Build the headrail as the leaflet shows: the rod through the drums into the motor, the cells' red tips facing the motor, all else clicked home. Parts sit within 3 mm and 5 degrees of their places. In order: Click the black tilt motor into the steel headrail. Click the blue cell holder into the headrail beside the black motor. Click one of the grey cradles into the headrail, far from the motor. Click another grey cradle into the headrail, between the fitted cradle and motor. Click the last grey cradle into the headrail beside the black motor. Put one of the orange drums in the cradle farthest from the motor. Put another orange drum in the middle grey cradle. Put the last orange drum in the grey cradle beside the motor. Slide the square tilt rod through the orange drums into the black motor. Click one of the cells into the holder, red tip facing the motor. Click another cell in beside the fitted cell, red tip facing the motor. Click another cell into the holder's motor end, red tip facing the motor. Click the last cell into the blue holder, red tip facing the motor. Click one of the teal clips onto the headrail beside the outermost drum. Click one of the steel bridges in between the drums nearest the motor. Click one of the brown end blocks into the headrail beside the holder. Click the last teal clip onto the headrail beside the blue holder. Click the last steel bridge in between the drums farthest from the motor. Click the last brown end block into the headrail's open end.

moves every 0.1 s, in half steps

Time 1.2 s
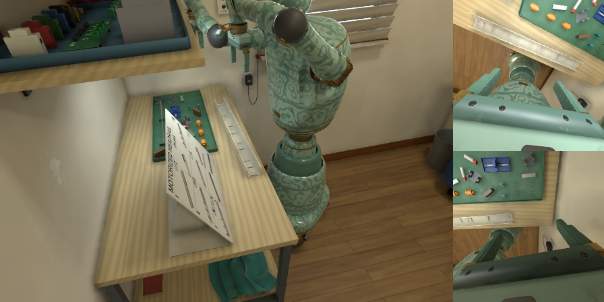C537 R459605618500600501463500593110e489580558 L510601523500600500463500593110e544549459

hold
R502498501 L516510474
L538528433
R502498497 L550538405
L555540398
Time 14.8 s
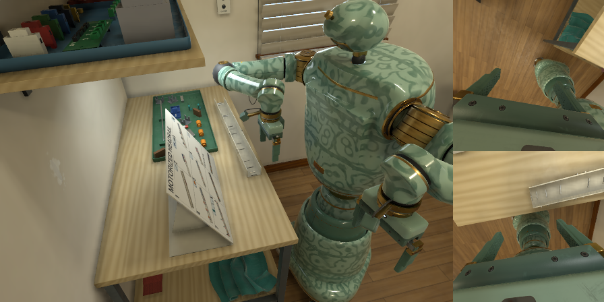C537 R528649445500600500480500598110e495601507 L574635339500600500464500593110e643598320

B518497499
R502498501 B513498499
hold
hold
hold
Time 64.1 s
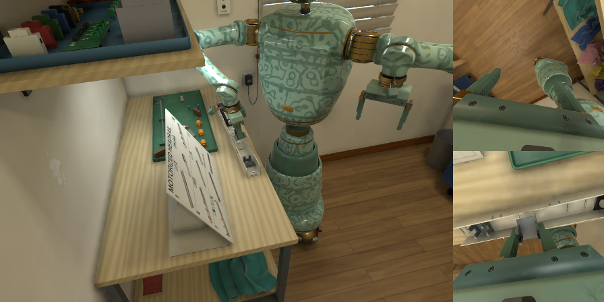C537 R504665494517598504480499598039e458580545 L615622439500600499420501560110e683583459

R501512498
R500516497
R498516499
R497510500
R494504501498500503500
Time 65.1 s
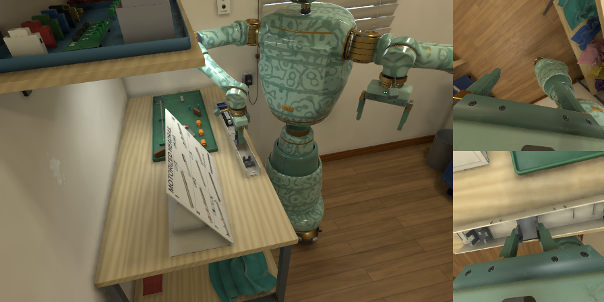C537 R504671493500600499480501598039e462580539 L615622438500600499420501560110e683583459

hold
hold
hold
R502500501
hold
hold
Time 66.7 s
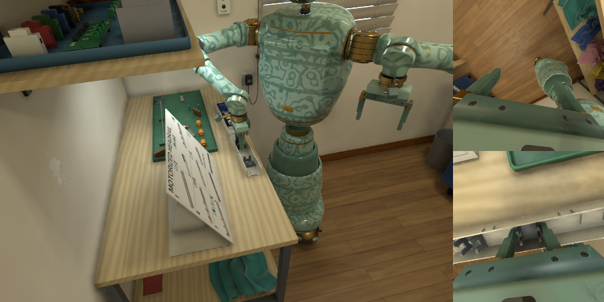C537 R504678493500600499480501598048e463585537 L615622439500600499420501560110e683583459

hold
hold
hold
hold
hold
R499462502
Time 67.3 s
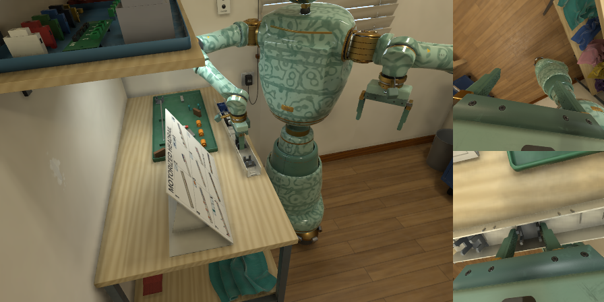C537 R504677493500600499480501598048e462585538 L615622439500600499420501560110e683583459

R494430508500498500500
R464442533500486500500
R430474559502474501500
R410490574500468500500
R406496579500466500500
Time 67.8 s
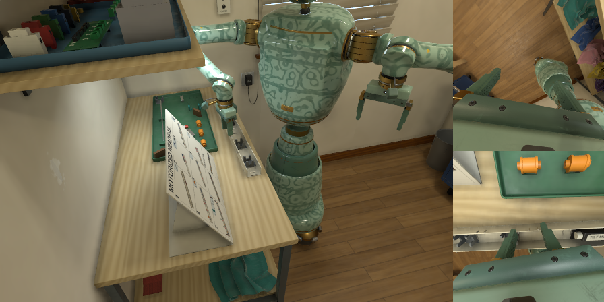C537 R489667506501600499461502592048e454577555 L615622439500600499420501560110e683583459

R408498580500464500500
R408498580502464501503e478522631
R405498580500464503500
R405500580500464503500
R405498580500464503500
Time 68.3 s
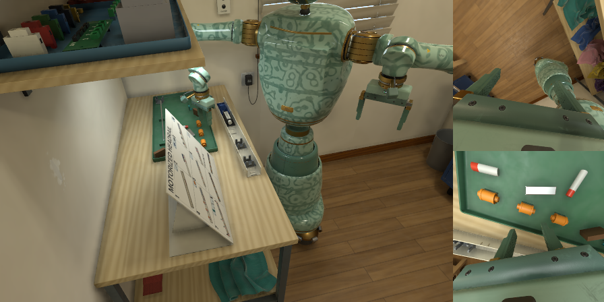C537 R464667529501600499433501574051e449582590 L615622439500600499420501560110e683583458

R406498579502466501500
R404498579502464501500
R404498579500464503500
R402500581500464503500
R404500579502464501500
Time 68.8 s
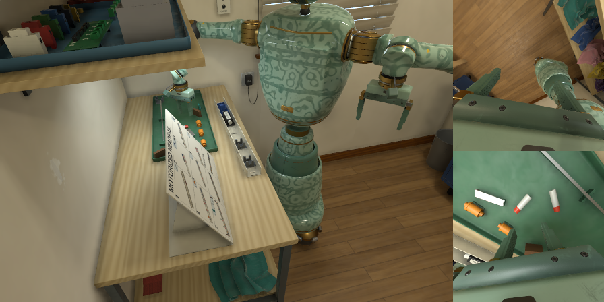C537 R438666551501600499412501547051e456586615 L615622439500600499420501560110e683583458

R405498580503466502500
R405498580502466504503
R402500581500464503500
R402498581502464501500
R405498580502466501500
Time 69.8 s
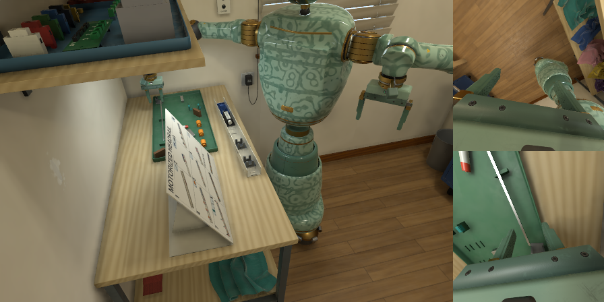C537 R398666587500600500400500496054e458587619 L615622439500600499420501560110e683583458

hold
hold
hold
hold
R500500500
R498502499
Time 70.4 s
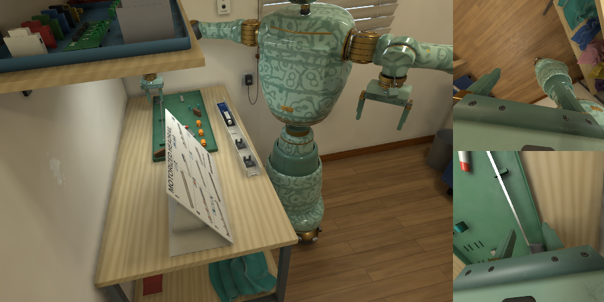C537 R398666587499600500400499495054e458587619 L615622439500600499420501560110e683583458

hold
hold
hold
hold
B504500493
B511499481
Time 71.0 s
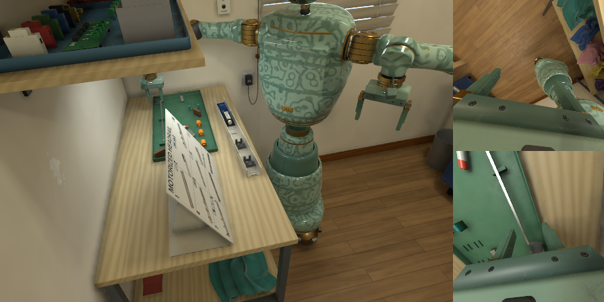C537 R398666589499600500400499497054e458587619 L613622437500600499421501561110e682583457

B517499469
B522499461
B524499457
B524499458
B521499463
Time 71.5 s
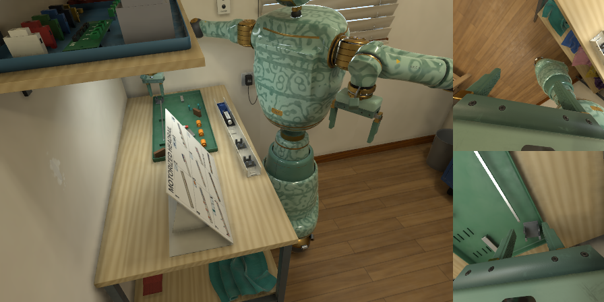C537 R396666607499600500401499512054e460587628 L586622425500600499431501572110e659583436

B515499472
B509500484
hold
hold
hold
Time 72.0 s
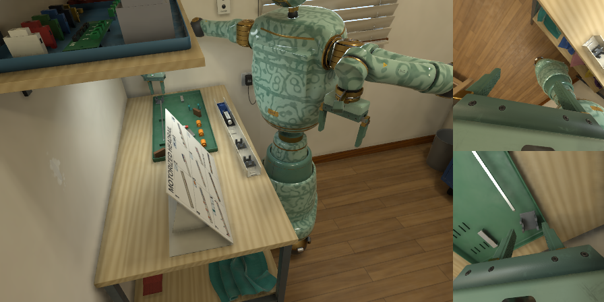C537 R396666612499600500401499516054e462587631 L579622423500600499434501575110e650583428

hold
R500500500
hold
hold
hold
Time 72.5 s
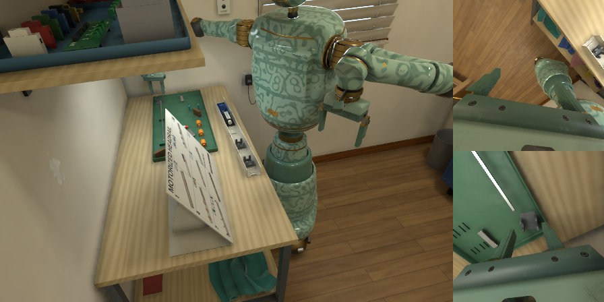C537 R396666612499600500401499516054e461587631 L579622423500600499434501575110e650583428

R500502500
R500518503500502500500
R501534506501504498500
R499538504
R500532503
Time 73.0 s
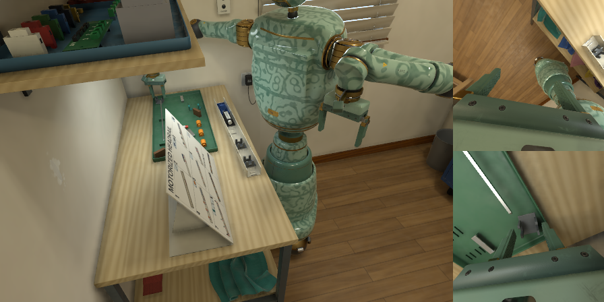C537 R396673613500600501402500517054e460588629 L579622423500600499434501575110e650583428

R500520500
R502508501
R502502501
hold
hold
R500498500498500499460
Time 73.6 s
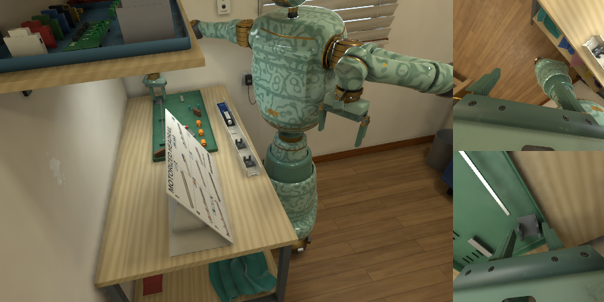C537 R396675613500600501401500517054e459589628 L579622423500600499434501575110e650583428

R500498500498500499460
R500500500500500500460
R500500500500500500490
R500500500500500500490
R500500500500500500490
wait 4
R501460498
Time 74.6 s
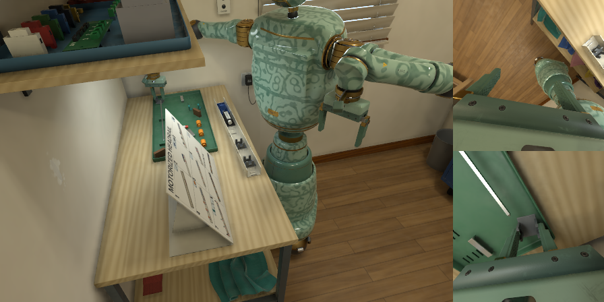C537 R396675613500600500401500517039e459589627 L579622423500600499434501575110e650583428

R506426492502496501500
R529434467500482500500
R554460436500466497500
R569482417501456496500
R575494409501452493500
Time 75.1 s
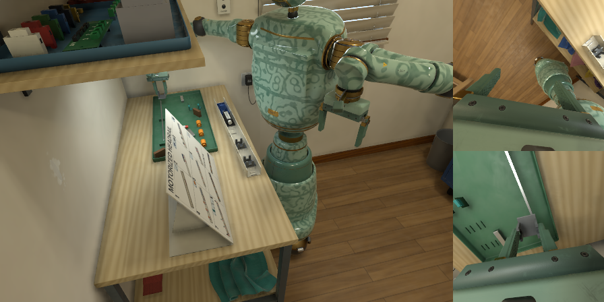C537 R406662600501600501400501495039e464587634 L579622423500600499434501575110e650583428

R576500407501450493500
R576500407498450493500
R579500407497450495500
R579500407497450495500
R581500408498450493500e469494465
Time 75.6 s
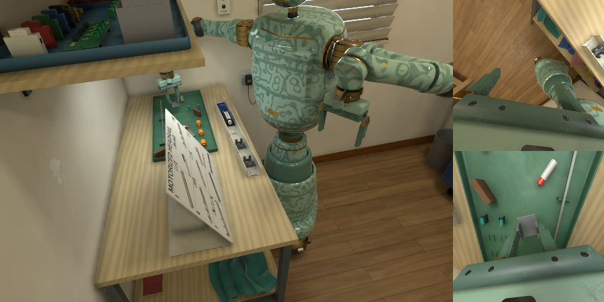C537 R425662575505600502413505451039e461587630 L579622423500600499434501575110e650583428

R581500411498452493500
R586498418495452493500
R594500424495450493500
R600500429495450493500
R605500435495450493500
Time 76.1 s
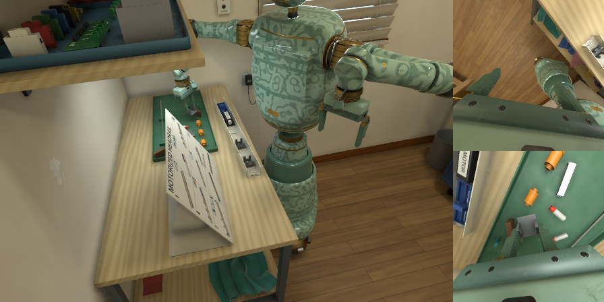C537 R449663552509600503445507417039e453586618 L579622423500600499434501575110e650583428

R604500440495452493500e470496438
R605500443493452492500
R606500441493452492500
R606500441493452492500
R604498440493450492500
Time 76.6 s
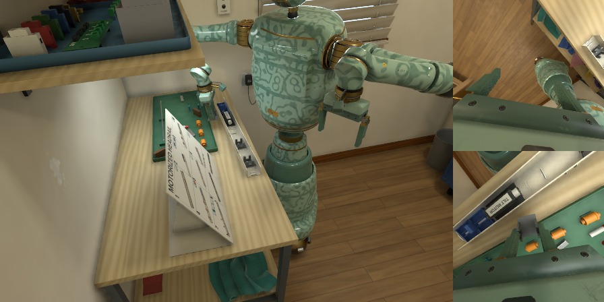C537 R477663535513599503488505401039e445587597 L579622423500600499434501575110e650583428

R602498443493452492500
R586500453492462494500
R564500464494472495500
R536498480497484498500
hold
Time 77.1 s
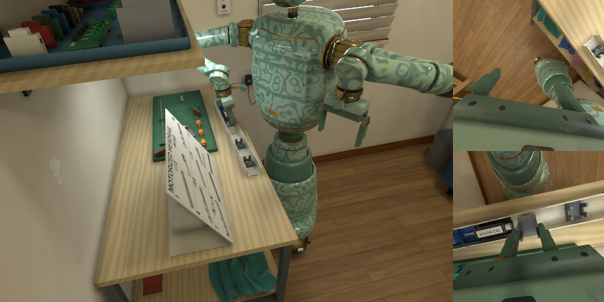C537 R496663523516599504520501402039e444590574 L579622423500600499434501575110e650583428

hold
hold
R500500500
hold
R500504503501500498500
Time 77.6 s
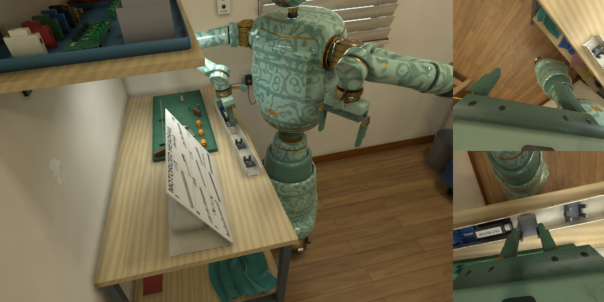C537 R496663523517599504520500402039e444590574 L579622423500600499434501575110e650583428

R501512508
R503516510
R502518504
R500514500
R496506499
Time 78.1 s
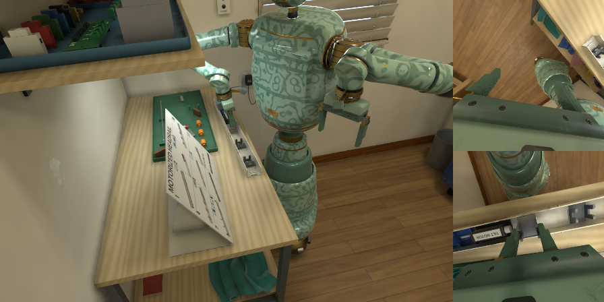C537 R497667524517598504520501402039e444593575 L579622423500600499434501575110e650583428

R494506501498500509500
R500512503493500528500
R504512501491500531500
hold
R502500501
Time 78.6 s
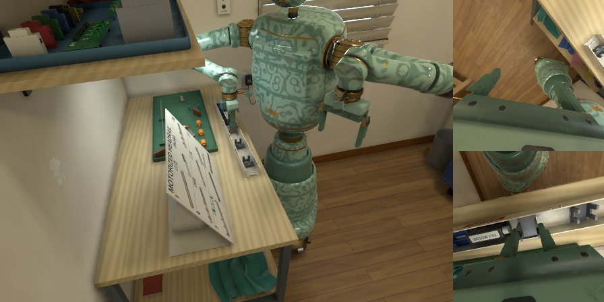C537 R497669524501600500520500402039e445593569 L579622423500600499434501575110e650583428

hold
R502500501
hold
hold
R503498502
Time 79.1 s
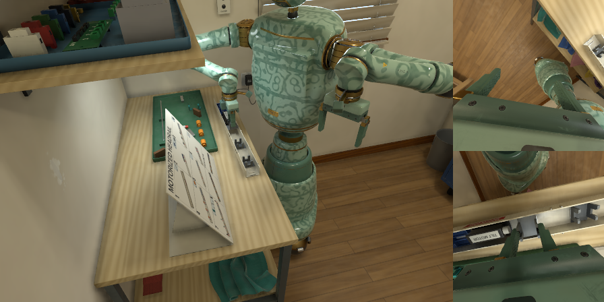C537 R497669524501600500520500402039e445593569 L579622423500600499434501575110e650583428

hold
hold
hold
R503518500
R503536500
R504536501
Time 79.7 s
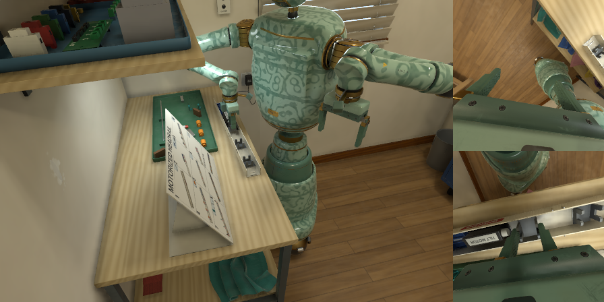C537 R497673524501600500520500402039e445596569 L579622423500600499434501575110e650583428

R502524501
R502514501
hold
hold
hold
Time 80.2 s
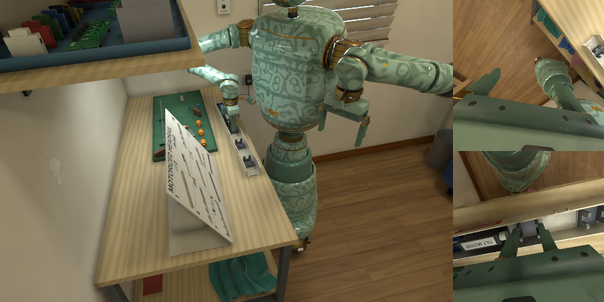C537 R497676524500600501520501402039e445598568 L579622423500600499434501575110e650583428

hold
R503502500498500499514
R501500498498500499509
R500498500
hold
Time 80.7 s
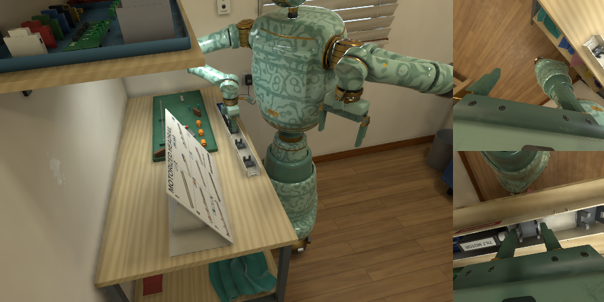C537 R497676524500600500520500402048e445598568 L579622423500600499434501575110e650583428

hold
hold
hold
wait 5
R499470502
R494446501500506500497
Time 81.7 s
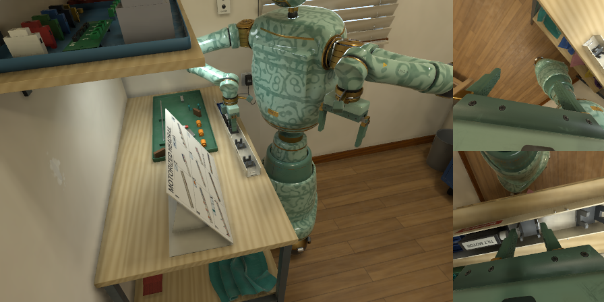C537 R497673524501600500520500402048e445596569 L579622423500600499434501575110e650583428

R478456485502530501500
R460476470503556500500
R450490463501570498500
R447496463500572500496
R449496464502572501500
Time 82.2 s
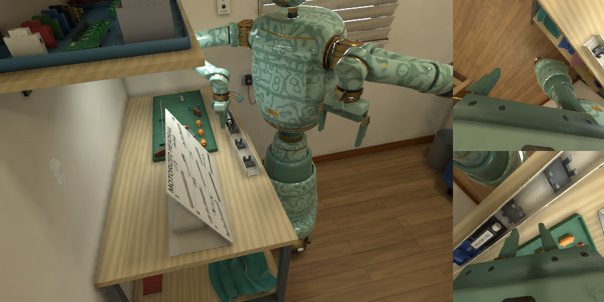C537 R486667517501600500470500405041e444589571 L579622423500600499434501575110e650583428

R450496463502572501500
R449496462502572501500
R449496462500572500495
R450496463499572502500
R449496464500570503500
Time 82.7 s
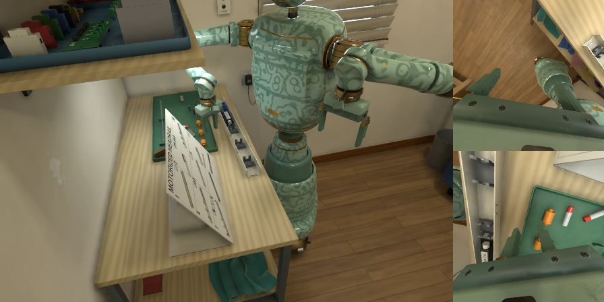C537 R472665507500600500416500446036e444586568 L579622423500600499434501575110e650583428

R452498467500566500500
R460498470500558500500
R477498484499534502500
R494498495
hold
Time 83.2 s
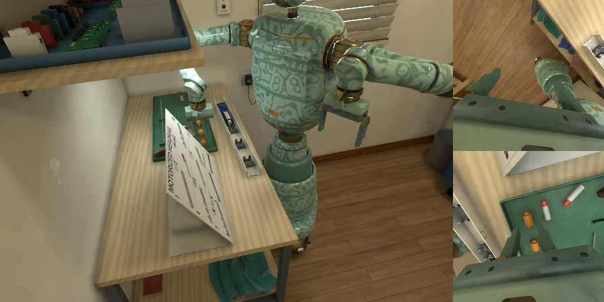C537 R464665501500600500401500485036e445584565 L579622423500600499434501575110e650583428

hold
R500528497
R501554496500498500500
R501558496
R501546498e504524488
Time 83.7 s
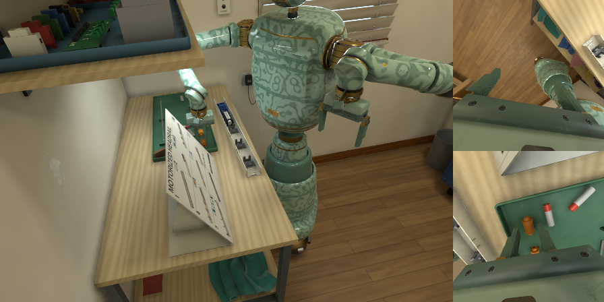C537 R463674500500600500401500484036e446590563 L579622423500600499434501575110e650583428

R502528501
R500510503
R500502500
R500500500
hold
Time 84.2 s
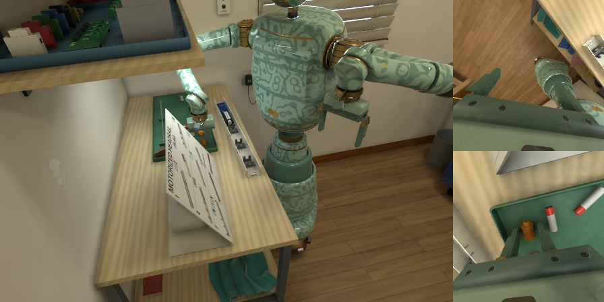C537 R463678501500600500401500483036e446592562 L579622423500600499434501575110e650583428

R502500501499500502464
hold
hold
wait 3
R502464501
R507434501
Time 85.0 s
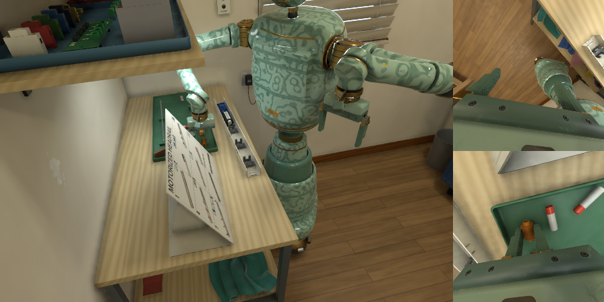C537 R464675501499600499401499483023e446590563 L579622423500600499434501575110e650583428

R536440493504500501500
R569462484507498501500
R591484475510498500500
R601498473510498500500
R598502463509498502500
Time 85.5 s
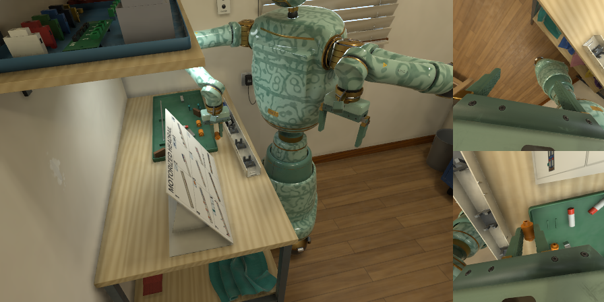C537 R482666495498600505402499482023e450583549 L579622423500600499434501575110e650583428

R591502450507498501500
R582502435507498501500
R572504422507498501500
R563504415507498501500
R554502413507498501500
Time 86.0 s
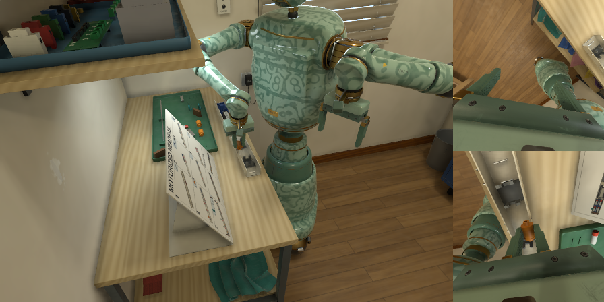C537 R504667476497599514402500481023e469585523 L579622423500600499434501575110e650583428

R541502426504500501500
R530502447502500501500
R514500473
R503498492500500500500
R497500500
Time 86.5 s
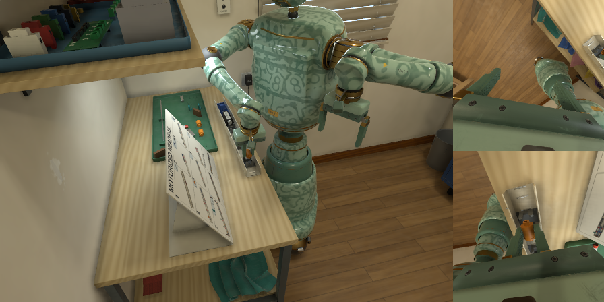C537 R511668464497598517402500480023e481589514 L579622423500600499434501575110e650583428

hold
hold
R501506498499500502500
R502514497
R501518498
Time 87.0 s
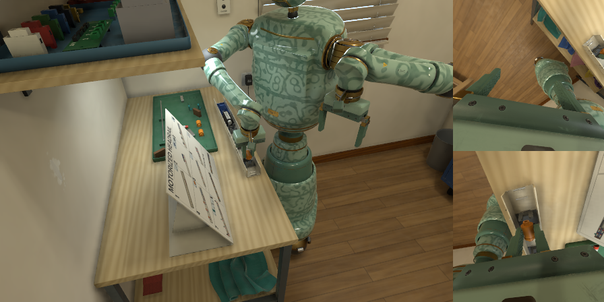C537 R511669463496598517402500480023e482590513 L579622423500600499434501575110e650583428

R500518500
R500510497
R501504496
R502504497497500500500
R501508498493500499500
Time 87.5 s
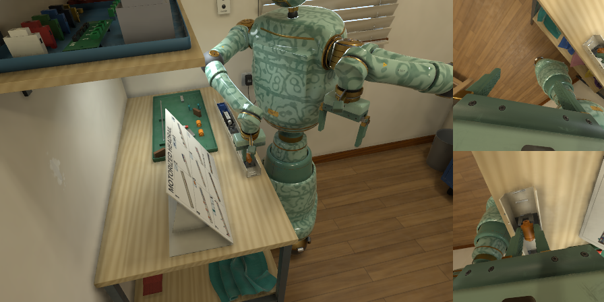C537 R511672463496599516402499480023e483592513 L579622423500600499434501575110e650583428

R500512500483500496500
R499514502475500493500
R500512503479500494500
R500508503488500496500
R502506501
